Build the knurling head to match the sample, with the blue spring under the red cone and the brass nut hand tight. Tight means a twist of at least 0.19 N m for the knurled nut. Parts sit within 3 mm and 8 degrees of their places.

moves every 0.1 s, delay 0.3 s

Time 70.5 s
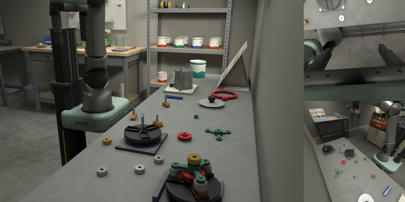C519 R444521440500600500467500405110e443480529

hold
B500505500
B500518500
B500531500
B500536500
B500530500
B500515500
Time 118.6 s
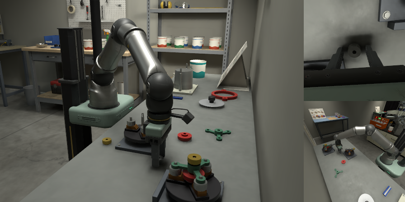C519 R507608423500600500468500405051e475516501

R500500500500500500490
R500500500500500500490
R500500500500500500490
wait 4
R500491500
R500481502
R498469512
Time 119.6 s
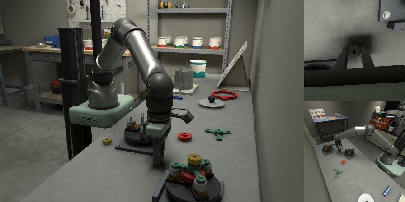C519 R507608423500600500468500405028e475516501

R497461523
R496460535
R495466544
R494473550
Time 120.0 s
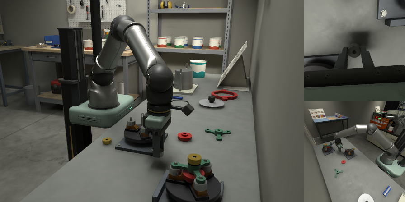C519 R507600425500600500468500405028e474511504

R494479553
R494488551
R494495546
R496503530
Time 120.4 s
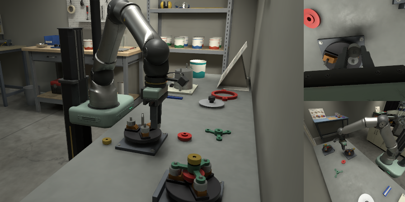C519 R505585443500600499468499405028e469495521

R498507514
R500506504
hold
R500500500
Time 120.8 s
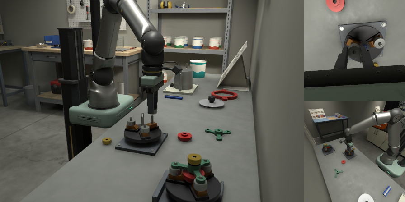C519 R502582462500600499468499405028e463486535

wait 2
R500501500
R500503500
R500505500
R500507500
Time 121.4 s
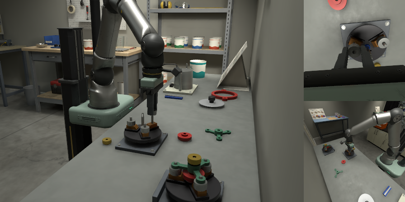C519 R502584463500600500468500405028e463486535

R500512500
R500516500
R500514500
R500510500
